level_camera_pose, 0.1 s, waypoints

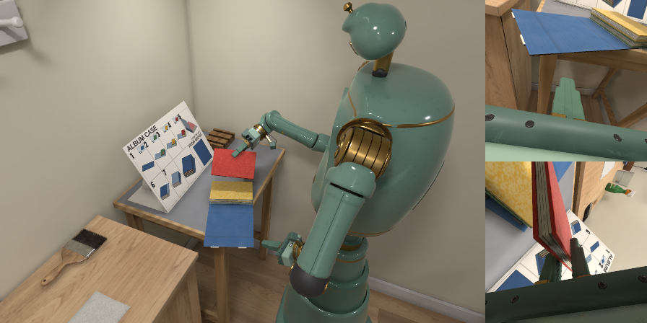R -20 738 1062, -71 47 -52, -3 -76 -65, 14. L 95 916 759, -82 31 49, 51 -1 86, 0. Base. Camera 1733, 1 59 81, 100 -1 0
R495685516429547448497424435014 L524729440418531549551499586000 B500500500

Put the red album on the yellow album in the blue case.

R493694504434542437499416445000
